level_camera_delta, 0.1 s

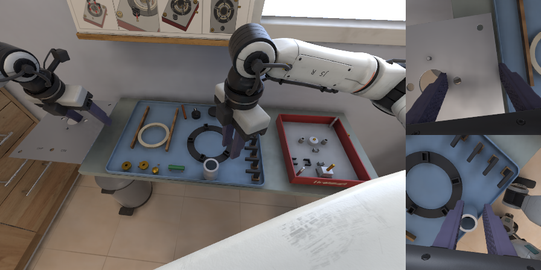R 74 394 265, 1 100 0, 42 0 -91, 32. L -351 428 394, 3 95 31, 100 0 -10, 81. Base. Head -20 52. Camera 517, 0 79 62, 100 0 0

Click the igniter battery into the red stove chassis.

R461508500500516501500 L500498500500500501490 B500500500 E500500
